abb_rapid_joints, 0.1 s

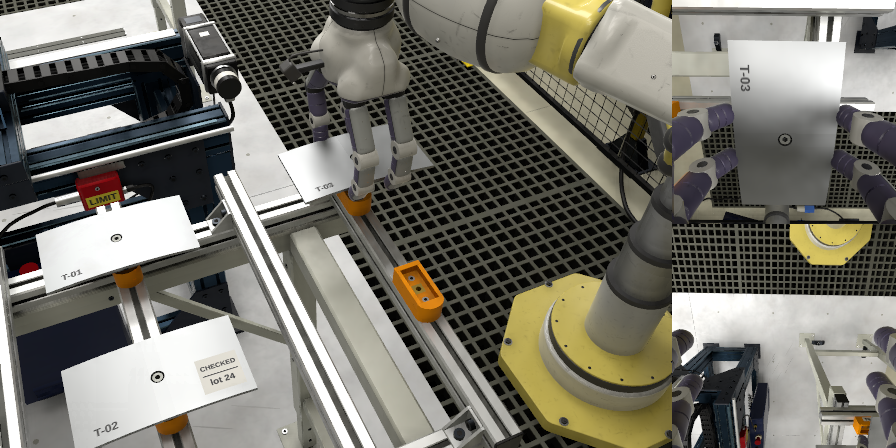R joints 132 10 -91 78 -51 103 126, 576 11 237, 0 0 -100, -59 81 0, 202, tips 29 -117 235, 29 116 235, -29 116 235, -29 -116 235. L joints -36 138 50 91 -54 90 -21, 689 427 100, 0 0 -100, 56 -83 0, 112, tips 29 70 235, 29 -67 235, -29 -67 235, -29 70 234. Torso joints 430. Camera 578 1228 783, 12 -68 -72, -98 -18 1
T_ROB_R: MoveAbsJ [131.9,10.3,-91.2,78.1,-51.2,103.3,126.0], vmax, fine, tool0;
T_ROB_R: g_MoveTo 201.7;
T_ROB_R: Set_thumb [29.5,-116.7,234.6];
T_ROB_R: Set_index [29.5,116.5,234.7];
T_ROB_R: Set_middle [-29.5,116.5,234.7];
T_ROB_R: Set_ring [-29.5,-116.4,234.7];
T_ROB_L: MoveAbsJ [-36.5,138.2,49.8,90.5,-53.8,90.3,-20.9], vmax, fine, tool0;
T_ROB_L: g_MoveTo 111.6;
T_ROB_L: Set_thumb [29.5,69.9,234.7];
T_ROB_L: Set_index [29.5,-67.3,234.6];
T_ROB_L: Set_middle [-29.5,-67.4,234.6];
T_ROB_L: Set_ring [-29.5,69.8,234.5];
Set_torso [430.2];

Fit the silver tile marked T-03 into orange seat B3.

T_ROB_R: Set_thumb [29.5,-116.6,234.7];
T_ROB_R: Set_index [29.5,116.3,234.7];
T_ROB_R: Set_middle [-29.5,116.3,234.7];
T_ROB_R: Set_ring [-29.5,-116.3,234.7];
T_ROB_L: MoveAbsJ [-34.3,134.1,49.8,92.6,-55.2,92.8,-21.6], vmax, fine, tool0;
T_ROB_L: g_MoveTo 96.9;
T_ROB_L: Set_thumb [29.5,50.7,232.7];
T_ROB_L: Set_index [29.5,-36.0,229.8];
T_ROB_L: Set_middle [-29.5,-36.1,229.8];
T_ROB_L: Set_ring [-29.5,37.1,230.5];
